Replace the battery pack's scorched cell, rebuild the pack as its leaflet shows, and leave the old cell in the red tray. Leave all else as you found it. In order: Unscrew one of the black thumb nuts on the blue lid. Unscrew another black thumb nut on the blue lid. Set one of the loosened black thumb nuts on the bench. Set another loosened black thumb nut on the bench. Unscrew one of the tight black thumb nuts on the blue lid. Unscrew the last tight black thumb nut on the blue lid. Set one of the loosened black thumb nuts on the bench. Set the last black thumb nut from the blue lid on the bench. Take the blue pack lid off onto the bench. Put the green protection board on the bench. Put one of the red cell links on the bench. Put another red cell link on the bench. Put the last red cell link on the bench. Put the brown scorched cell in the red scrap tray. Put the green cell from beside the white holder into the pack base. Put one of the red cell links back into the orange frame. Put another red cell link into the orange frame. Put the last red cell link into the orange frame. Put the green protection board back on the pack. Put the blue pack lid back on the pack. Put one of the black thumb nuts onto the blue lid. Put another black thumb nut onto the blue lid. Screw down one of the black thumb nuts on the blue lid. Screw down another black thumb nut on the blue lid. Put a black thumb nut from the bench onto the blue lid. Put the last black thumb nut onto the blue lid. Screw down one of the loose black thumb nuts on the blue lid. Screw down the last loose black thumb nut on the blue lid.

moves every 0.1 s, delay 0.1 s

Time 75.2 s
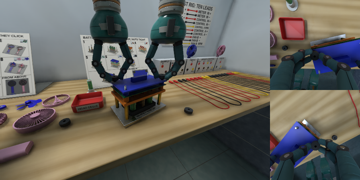C525 R523518320500600500600500506016t500483645i512516646m488515646e594458297 L486518316501600500585500552016t500518645i512485646m488484646e417469288 E494525

R501499501501440500500e500499500 L500500499500441501500
R500499501501440500500 L500500499499440500500
R500499501500440500500 L501500499499440500500
R500499502500440500500 L501500499500440500500
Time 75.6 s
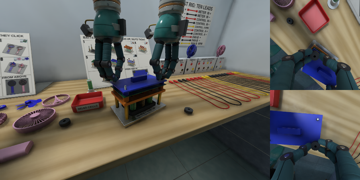C525 R523518320500600500558500581016t500483645i512516646m488515646e594458297 L486518316500600500513500599016t500518645i512485646m488484646e417469288 E494525

R500500501500440501500 L501500499500440500500
R500500501501440501500e500500500 L501499500500440500500
R499500501501440500500 L501499500500440500500
R499499501500439500500 L500499500500440500500
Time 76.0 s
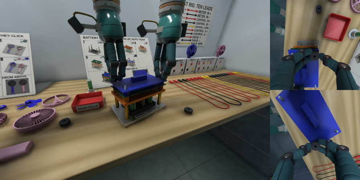C525 R524518320500600500473500596016t500483645i512516646m488515646e595459297 L486517316500600500432500573016t500518645i512485646m488484646e417470288 E494525

R499499501500440500500 L500499500500440499500e500498499
R499499501500444501500 L501499501500444499500
R498497501500465501500 L501498501500465500500
R498497501500487500500 L500498500500487500500
